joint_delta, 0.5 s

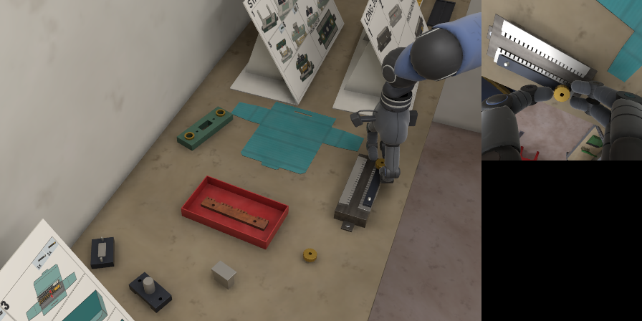R joints 158 42 -126 128 -73 45 -146, 527 -231 46, 0 0 -100, 70 -72 0, 28, tips 0 -26 158, 15 25 160, -15 25 160. Torso joints 236. Base. Camera 86 670 987, 50 -52 -69, -73 -69 -1

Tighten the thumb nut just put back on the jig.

R499500499498499502499491t500504500i500495500m500495500 B500500500
